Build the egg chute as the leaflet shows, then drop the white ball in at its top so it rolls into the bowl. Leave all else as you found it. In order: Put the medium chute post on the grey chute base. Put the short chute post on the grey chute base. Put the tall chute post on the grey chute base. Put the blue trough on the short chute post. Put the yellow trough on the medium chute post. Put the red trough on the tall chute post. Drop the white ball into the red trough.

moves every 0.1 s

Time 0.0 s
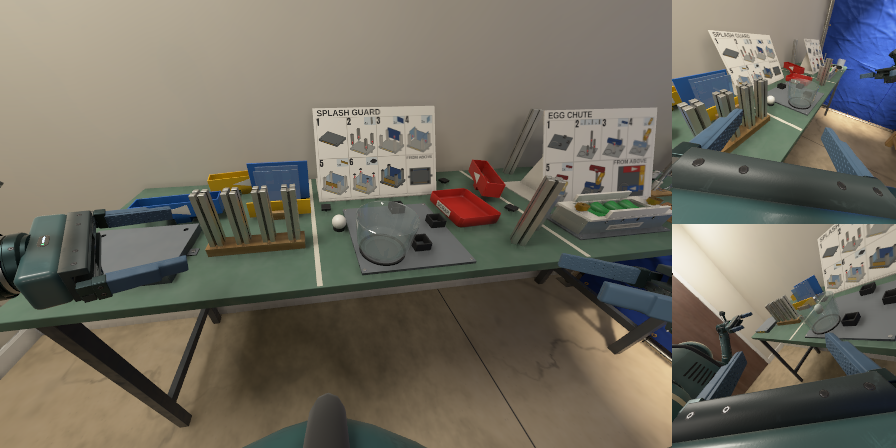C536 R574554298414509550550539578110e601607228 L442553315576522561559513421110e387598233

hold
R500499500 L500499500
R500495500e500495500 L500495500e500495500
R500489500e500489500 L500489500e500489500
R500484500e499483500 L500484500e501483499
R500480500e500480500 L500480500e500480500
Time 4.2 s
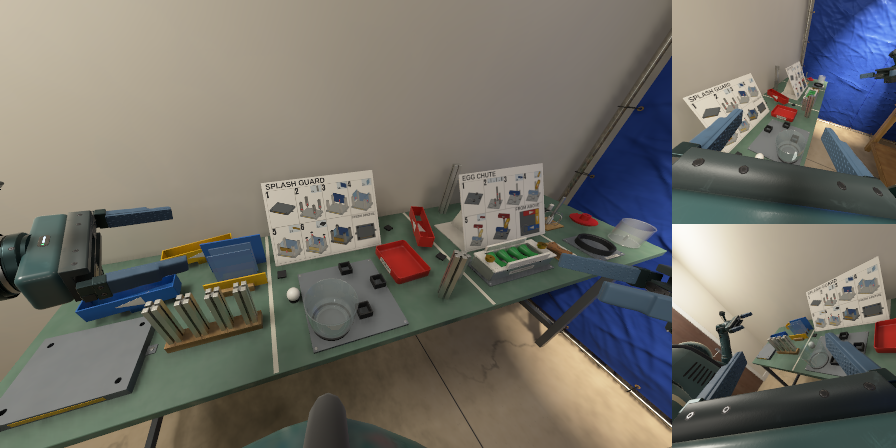C536 R574554298414509550550539578110e601607228 L442553315576522561559513421110e387598233

B542464443
B544461439
B545459437
B547458434
B548458433
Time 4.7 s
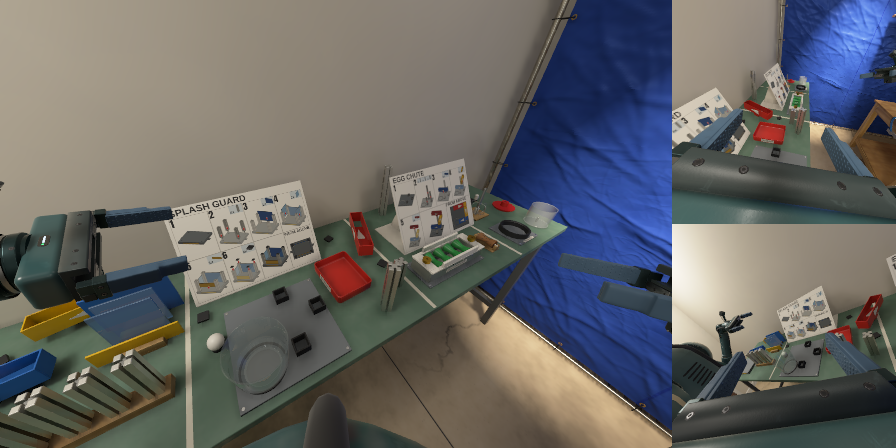C536 R574554298414509550550539578110e601607228 L442553315576522561559512421110e387597233

B548457432
B548456432
B547457433
B546459435
B545461438
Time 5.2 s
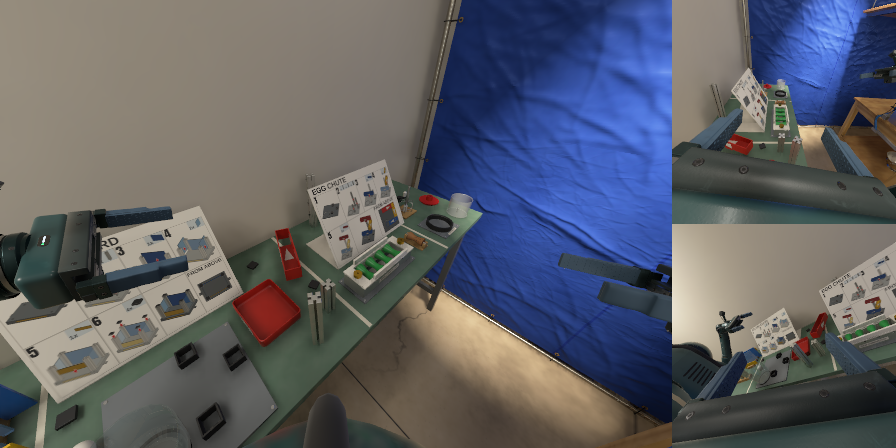C536 R574554298414509550550539578110e601607228 L442553315576522561559512421110e387597233

B542464443
B539466446
B536469450
B532472455
B529476461
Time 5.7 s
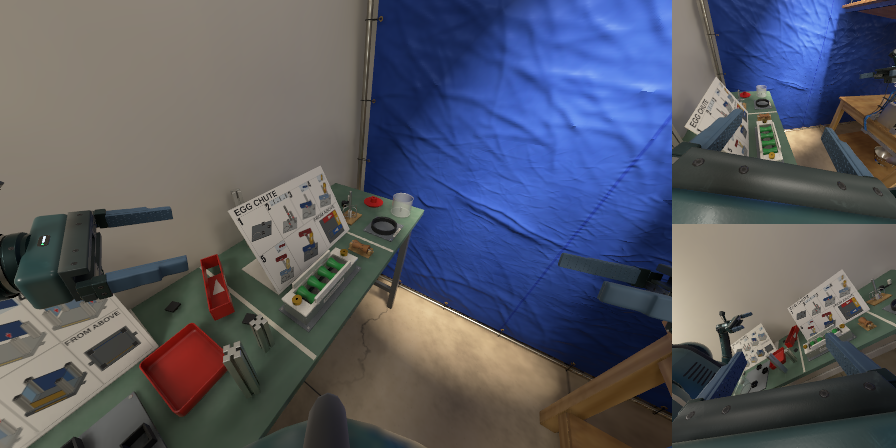C536 R574554298414509550550539578110e601607228 L442553315576522561559512421110e387597233

B525480466
B520484473
B515488480
B510492487
B505496493
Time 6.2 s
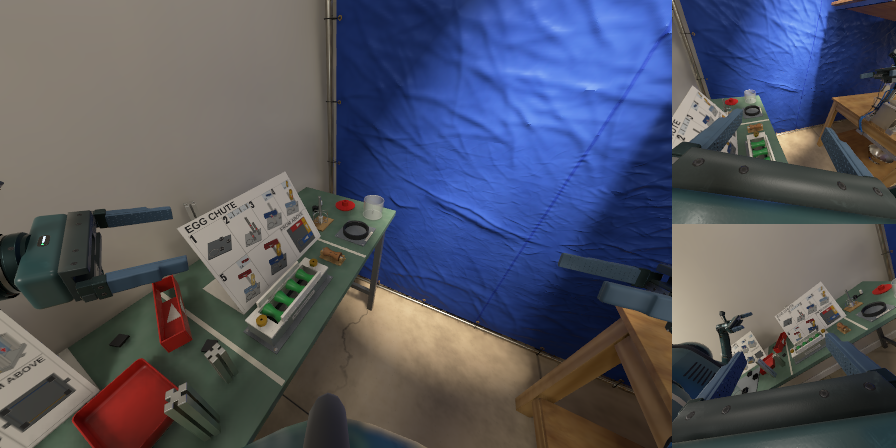C536 R574554298414509550549539578110e601607228 L442553315576522561559513421110e387597233

hold
hold
hold
hold
L494503509498496500460
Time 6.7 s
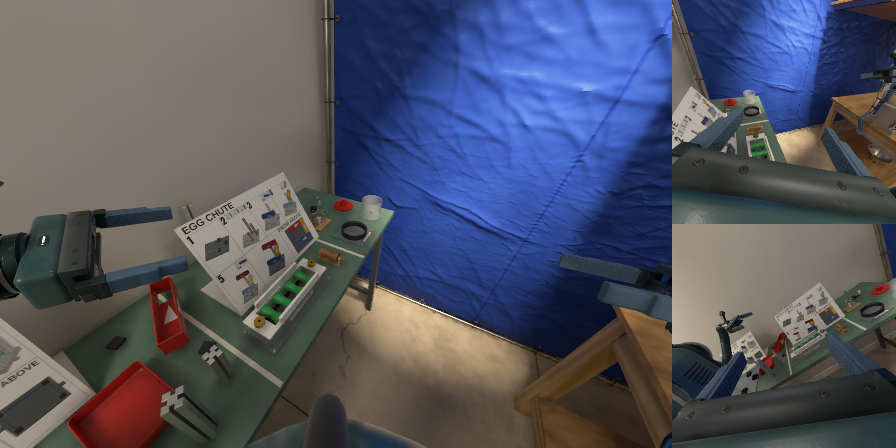C536 R574554298414509550550539578110e601607228 L442553315576522561559513421110e387597233

L488506518495492501460
L481510528493488501460
L476512534491485501462
L474513537490483501500
L474513538490483501500
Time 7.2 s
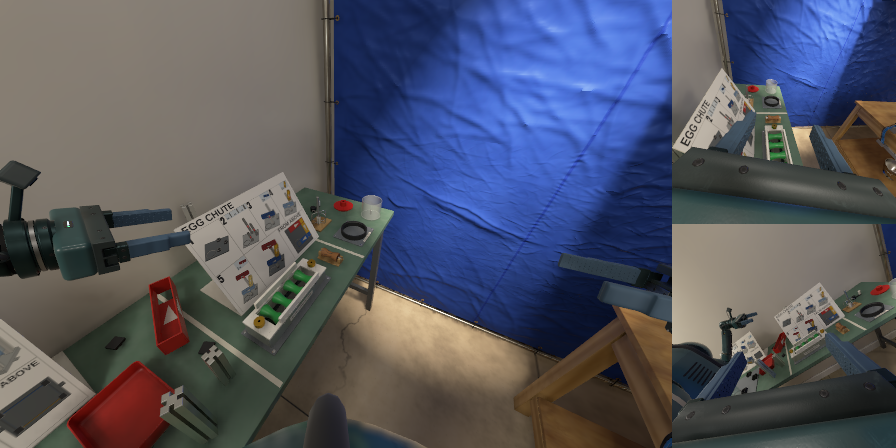C536 R574554298414509550550539578110e601607228 L433559329561532572575504434071e382591236

L473514538490482501500
L473514538490482501500
L473514538490482501500e493484522
L472514537490483501500e497487525
L473514537489483501500e501489529
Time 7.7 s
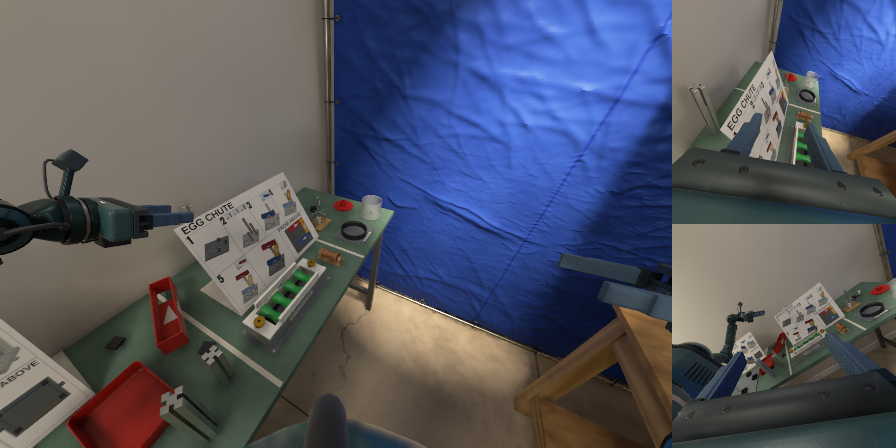C536 R574554298414509550550539578110e601607228 L418566349536547580592496461060e377582246

L473514537489482502500e504491532
L473514536490482502500e508494534
L473514536490482501500e512496535
L473514536490483501500e515496537
L473514536489482501500
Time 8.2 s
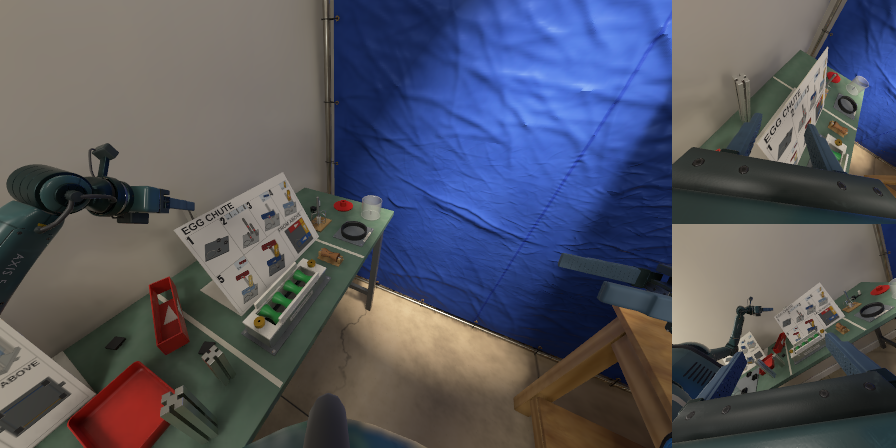C536 R574554298414509550550539578110e601607228 L403574368510563577600494492060e382579264

L474514535489482501500
L475514535490482501500
L475514534490483502500
L477513531491485502500
L483509524493488501500
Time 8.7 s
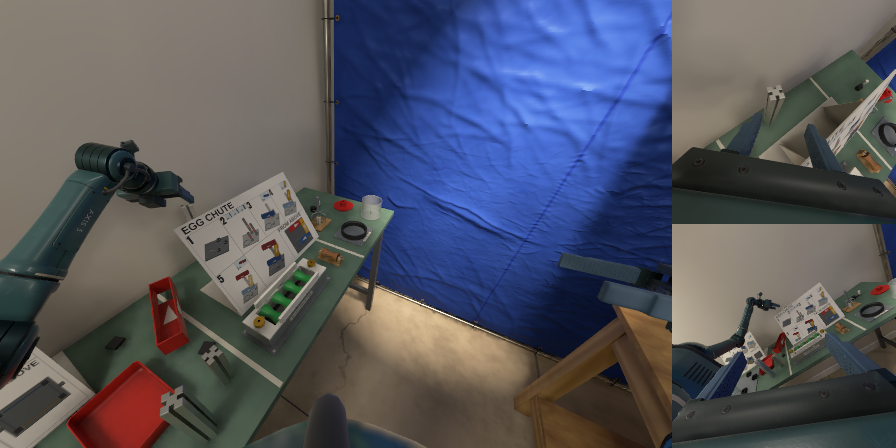C536 R574553298414509550550539578110e601607228 L390581385486576563597498524060e392572283

L489507517495491501500
L495503509
hold
L500499500500500500500
hold
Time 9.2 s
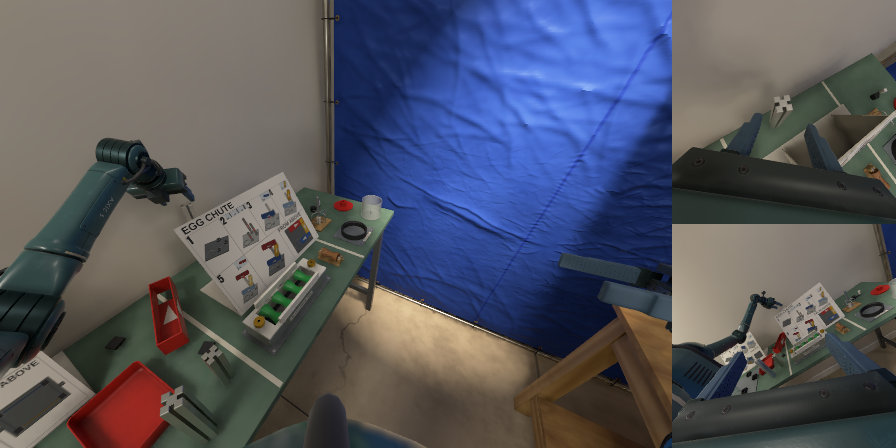C536 R574553298414509550550539578110e601607228 L386583389480579558595500531060e396569288

L500500500
hold
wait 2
L509498495500504500500
L518496490500509500500
L528494483501514500500
